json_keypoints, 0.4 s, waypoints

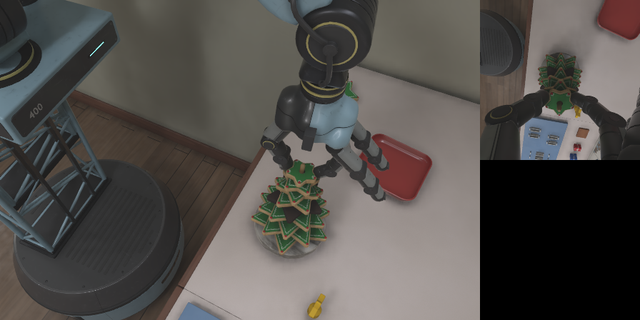R 700 9 220, 0 0 -100, 100 9 0, 34, tips 0 -30 176, 30 124 157, 0 27 178, -30 124 157. Camera 746 -380 759, -23 54 -81, 92 39 0
{"arm": {"points": [700.3, 8.9, 339.9, 672.9, 6.3, 220.0, 726.8, 11.3, 219.8], "thumb": [0.0, -29.9, 176.4], "index": [30.3, 124.4, 157.2], "middle": [0.0, 27.5, 178.5], "ring": [-30.3, 124.4, 157.0]}}

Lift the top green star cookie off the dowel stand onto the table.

{"arm": {"points": [700.2, 8.9, 339.8, 681.4, 7.0, 219.9, 718.3, 10.4, 219.8], "thumb": [0.0, -21.0, 173.3], "index": [30.3, 117.4, 163.2], "middle": [0.0, 13.3, 174.3], "ring": [-30.3, 117.3, 163.1]}}
